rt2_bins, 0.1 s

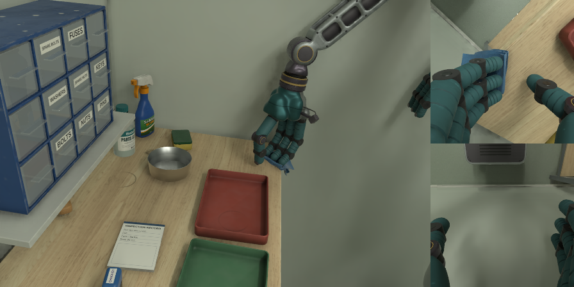R 449 59 242, 0 0 -100, 0 100 0, 202, tips 0 -119 232, 37 116 235, 0 116 235, -37 116 235. L 382 596 32, -11 10 -99, -72 68 15, 46, tips 0 62 232, 37 -12 234, 0 -12 234, -37 -12 234. Camera -722 667 669, 86 10 -49, 15 -99 7

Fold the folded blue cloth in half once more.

0 128 128 128 128 128 128 0 128 128 128 128 128 128 128 128 128 128 128 128 128 126 128 128 128 146 196 128 128 128 128 128 128 128 128 128 128 128 128
